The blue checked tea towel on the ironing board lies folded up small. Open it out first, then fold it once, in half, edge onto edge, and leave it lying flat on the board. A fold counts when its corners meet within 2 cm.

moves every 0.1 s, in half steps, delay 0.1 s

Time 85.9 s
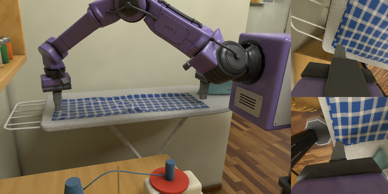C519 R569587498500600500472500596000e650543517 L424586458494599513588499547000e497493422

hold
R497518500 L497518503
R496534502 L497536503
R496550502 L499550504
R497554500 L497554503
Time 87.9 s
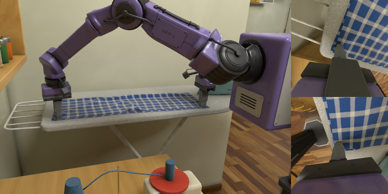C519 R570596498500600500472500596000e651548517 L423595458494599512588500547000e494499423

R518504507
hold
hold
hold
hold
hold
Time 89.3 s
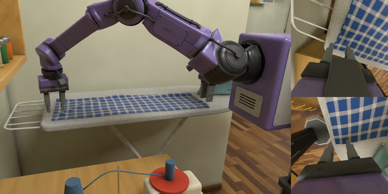C519 R573586499500600500472500596041e654543519 L422586457494599512588500548041e496495422

R538388496 L544388488e557418491
R541386495498500499526 L547386485500502500527e567418505
R544386495500500497500 L547384485e574422518
R541392495 L546390486e574432524
R532420496 L535418490e556454521
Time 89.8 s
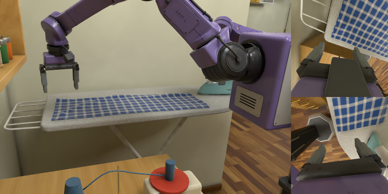C519 R580565498500600500472500596094e658531521 L430565455493599513588500547094e506481421

L521452494498500499500e532474514
R507480498
hold
hold
hold
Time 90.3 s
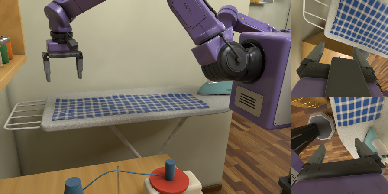C519 R583557498501600500472500596094e661524521 L434557454493599512588500547094e513475423

hold
hold
R502500501
L502500501
hold
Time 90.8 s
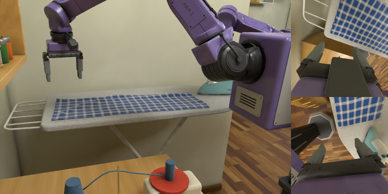C519 R583557498501600500472500596094e661524521 L434556454493599512588500547094e513475423

hold
hold
R502500501
hold
hold
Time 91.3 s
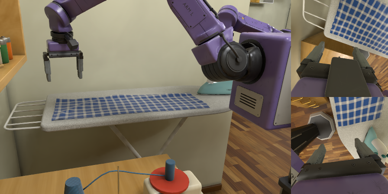C519 R584557498501600500472500596094e661524521 L434556454493599512588500547094e513474423

hold
hold
hold
hold
hold
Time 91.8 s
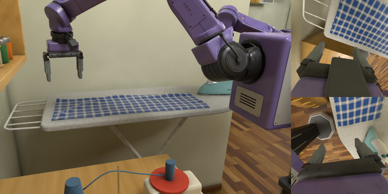C519 R584557498501600500472500596094e661524521 L434556454493599512588500547094e513474423

done
